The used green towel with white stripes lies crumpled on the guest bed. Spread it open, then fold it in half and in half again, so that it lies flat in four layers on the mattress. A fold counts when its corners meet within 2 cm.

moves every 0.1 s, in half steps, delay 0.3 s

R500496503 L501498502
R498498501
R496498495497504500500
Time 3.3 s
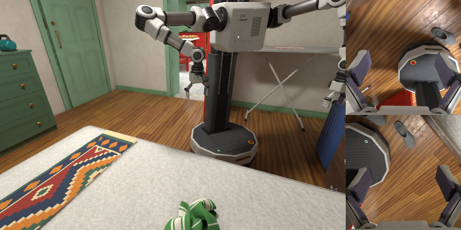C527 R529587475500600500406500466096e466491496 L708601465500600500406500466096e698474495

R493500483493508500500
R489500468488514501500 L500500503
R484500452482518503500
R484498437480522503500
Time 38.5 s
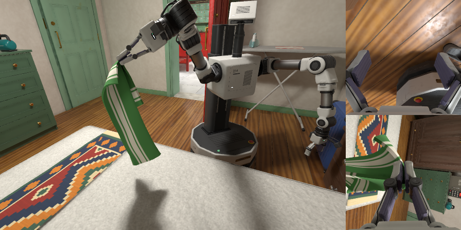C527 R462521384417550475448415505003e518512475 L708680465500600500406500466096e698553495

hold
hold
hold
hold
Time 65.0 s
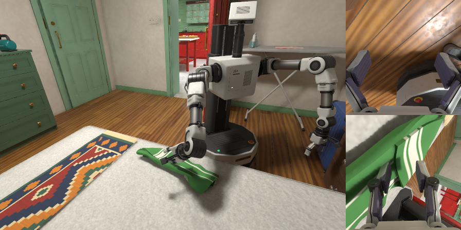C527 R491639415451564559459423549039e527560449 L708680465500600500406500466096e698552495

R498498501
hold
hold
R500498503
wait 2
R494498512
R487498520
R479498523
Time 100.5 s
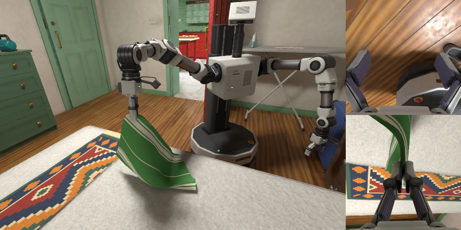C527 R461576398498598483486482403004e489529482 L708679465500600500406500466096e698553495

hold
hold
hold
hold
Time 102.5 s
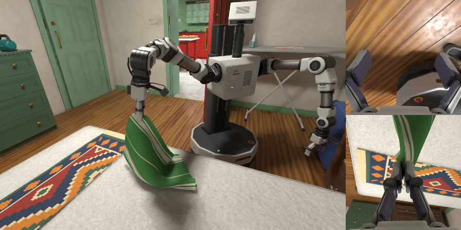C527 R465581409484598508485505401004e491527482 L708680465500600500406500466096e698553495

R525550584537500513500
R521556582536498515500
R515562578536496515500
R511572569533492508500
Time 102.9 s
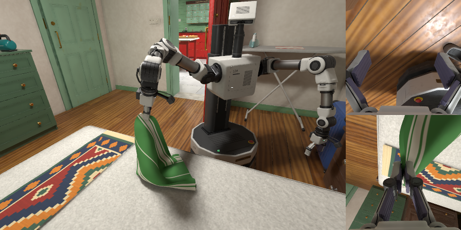C527 R470589423480593532482529406004e488528484 L708680466500600500406500466096e698553495

R508580561528490497500
R504588552523488488500
R499592546521486485500
R496590535516486481500
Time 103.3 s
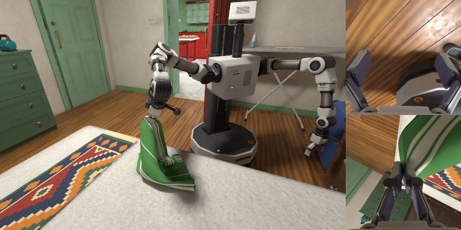C527 R473601437470581551481547414004e483533486 L708680466500600500406500466096e698553495

R496586528510488480500
R497580520502490476500
R495576514497492472500
R496568508491494467500
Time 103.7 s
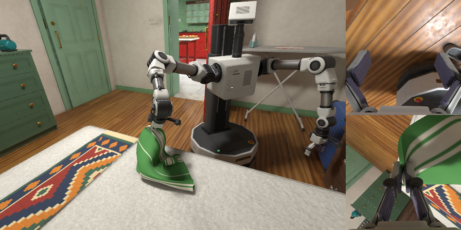C527 R473619446473576559493560420004e479543484 L708679465500600500406500466096e698553495

R496560505487494465500
R500550503484494465500
R500542503485494466500
R500526503491498477500
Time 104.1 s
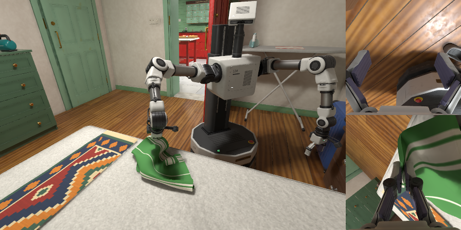C527 R471635449483579559509560421004e476551485 L708680465500600500406500466096e698553495

hold
hold
hold
hold
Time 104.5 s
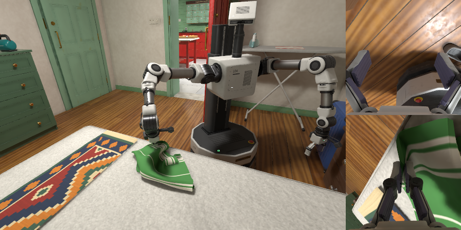C527 R471644449500586551523550417004e471558490 L708679466500600500406500466096e698553495

hold
R500494503500498500500
hold
hold
R501498504
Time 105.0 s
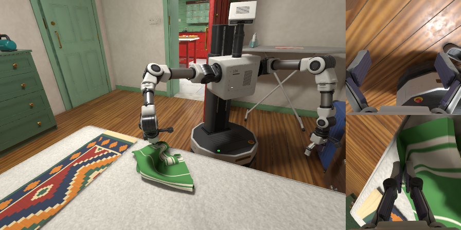C527 R471644449500586551523550416004e471558490 L708680466500600500406500466096e698553495

hold
hold
hold
R506456488506498498500
R511416472509496496500
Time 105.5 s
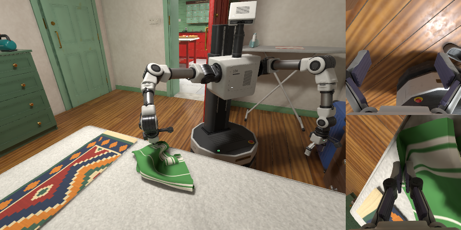C527 R471644449500586551524550417004e471558490 L708679466500600500406500466096e698553495

R516390461505492494500
R516392461499492488500
R514394462494494485500
R515394459491494484500
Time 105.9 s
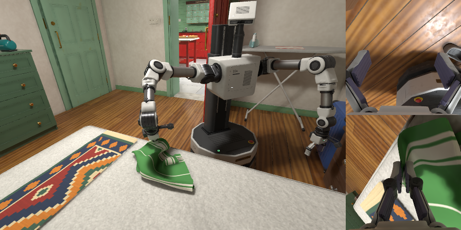C527 R472634445500584554526552419004e474553487 L708680465500600500406500466096e698553495

R516394458487494485500
R515396457485494486500
R516398454480494490500
R516400448475494493500
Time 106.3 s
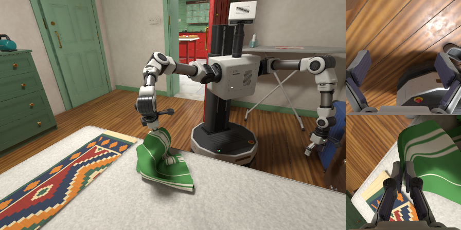C527 R475614437506586550534546418004e479543485 L708679466500600500406500466096e698553495

R517400445472494496500
R517400443470494497500
R516402444469494498500
R516402444466494501500
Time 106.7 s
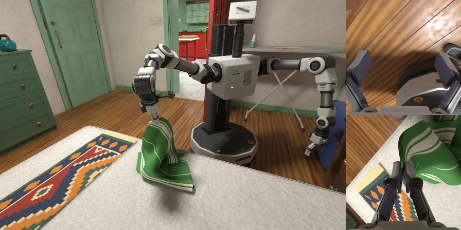C527 R478595427509592538540532414004e484534484 L708680465500600500406500466096e698553495

R516404444465494506500
R514404442466494511500
R516406444466492511500
R517408445464492509500
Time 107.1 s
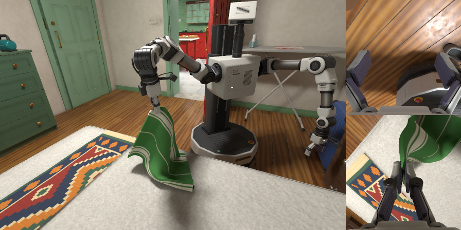C527 R481576415509598519544513411004e492525482 L708680465500600500406500466096e698553495

R518408447465490506500
R519410449466488505500
R522416452465486503500
R524422455466484501500
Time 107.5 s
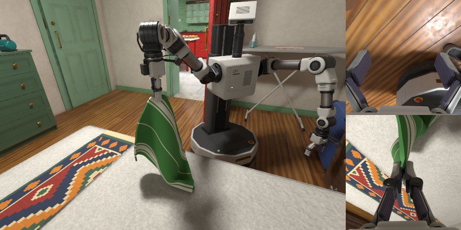C527 R484558403502600497548496412004e500517482 L708680465500600500406500466096e698553495

R526426458463484497500
R526432461464484495500
R524438465463484490500
R523438468460484487500
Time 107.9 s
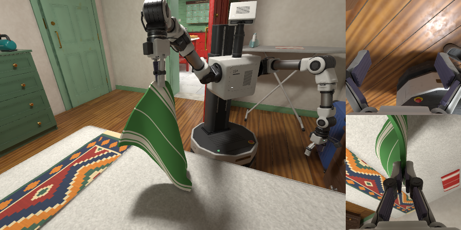C527 R489542394502597475556479420004e506513480 L708679466500600500406500466096e698553495

R525436467460486490500
R528430464461486494500
R529428461462486503500
R527432463465486506500
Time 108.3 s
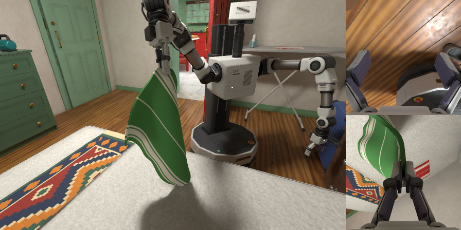C527 R493530386511588453562457434004e507511482 L708680465500600500406500466096e698553495

R519452476475490503500
hold
hold
hold
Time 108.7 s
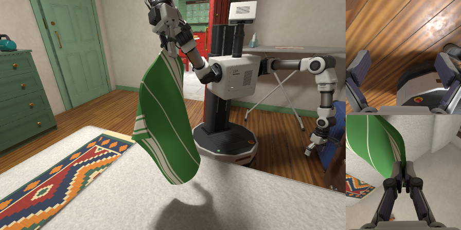C527 R499517378515575436568445451004e510509483 L708680465500600500406500466096e698553495

hold
hold
hold
R502498503
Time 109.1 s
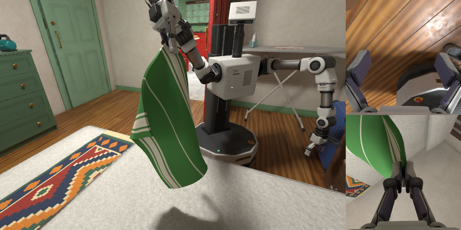C527 R499516378516573434568444454004e510508483 L708679465500600500406500466096e698553495

hold
hold
R502498503
hold
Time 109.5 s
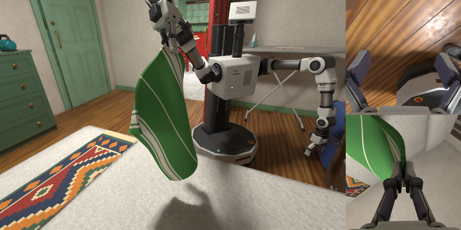C527 R499516378516573434568444454004e510508483 L708679465500600500406500466096e698553495

hold
hold
hold
hold
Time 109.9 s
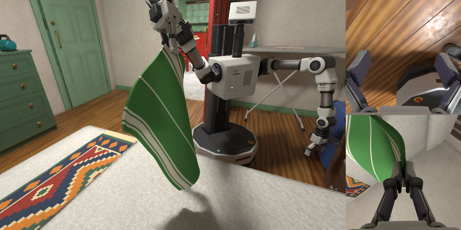C527 R499516378516573434568444454004e510508483 L708680466500600500406500466096e698553495

hold
hold
hold
hold
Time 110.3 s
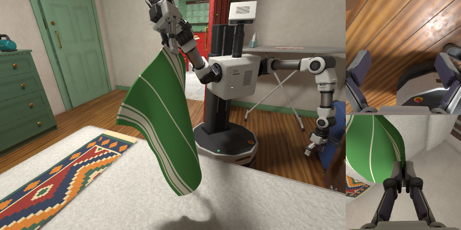C527 R499516378516573434568444454004e510508483 L708679465500600500406500466096e698553495

hold
hold
hold
hold
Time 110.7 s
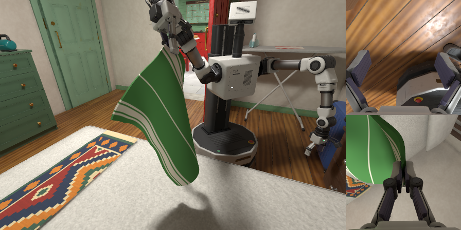C527 R499516378516573434568444454004e510508483 L708679465500600500406500466096e698553495

hold
hold
hold
hold
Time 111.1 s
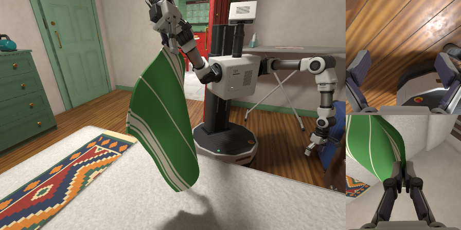C527 R499516378516573434568444454004e510508483 L708680465500600500406500466096e698553495

hold
hold
hold
hold
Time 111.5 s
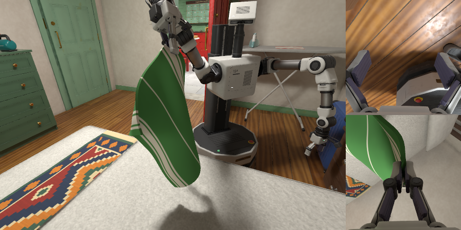C527 R499516378516574434568444454004e510508483 L708680465500600500406500466096e698553495

hold
R487500510503510510500
R472504516509522518500
R465506521511530524500
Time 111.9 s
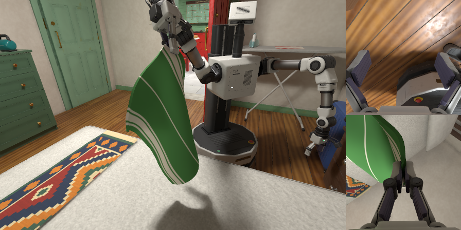C527 R499516378516574434568444454004e510508483 L708679465500600500406500466096e698553495

R464508519513532525500
R458510521515532527500
R449510525516530528500
R435514533519524529500
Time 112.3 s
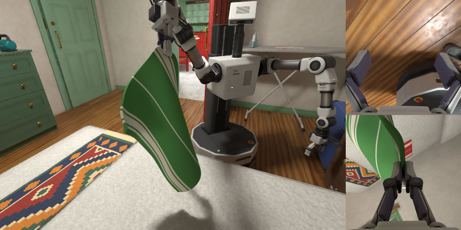C527 R494517380498578437567454442004e511506485 L708679466500600500406500466096e698553495

R423516540519520529500
R415522543520514527500
R416524542521510525500
R426524537521508522500
